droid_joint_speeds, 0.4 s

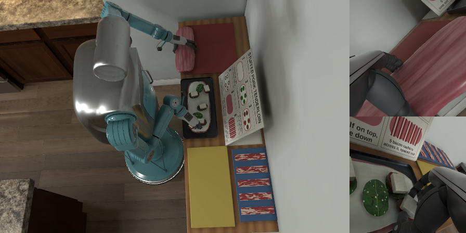R joints 4 3 -54 103 -37 -103 94, 316 -72 884, 6 1 -100, 68 -74 3, 17, tips 17 23 107, 18 66 108, 7 45 63. L joints -31 58 -8 96 -5 -1 57, 332 430 862, 27 -6 -96, -95 16 -28, 96, tips 16 21 118, 22 -111 121, 2 -106 122. Torso joints 451. Base. Camera 288 -636 2367, -4 39 -92, 99 -11 -9

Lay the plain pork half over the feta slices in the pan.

[0.00, 0.00, 0.00, 0.00, 0.00, 0.00, 0.00, 0.78, 0.000, -0.013, 0.003, -0.002, 0.018, 0.003, 0.000, 0.000, 0.000, 0.00, 0.00, 0.00, 0.00, 0.00, 0.00, 0.00, 0.00, 0.000, 0.000, 0.000, 0.000, 0.000, 0.000, 0.000, 0.000, 0.000, 0.000, 0.000, 0.000, 0.000]
